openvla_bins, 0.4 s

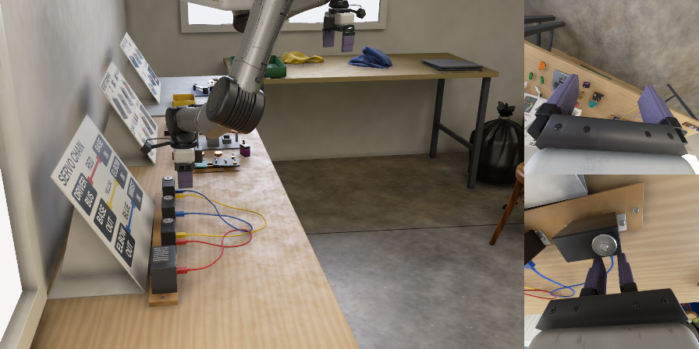R -208 19 1556, -1 93 37, -14 -36 92, 21. L 242 -414 1842, 0 93 37, 46 33 -82, 94. Base. Camera 1475, 0 -93 -37

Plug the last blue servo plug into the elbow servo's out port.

165 78 130 129 128 128 177 128 128 128 128 128 128 255 128 128 128
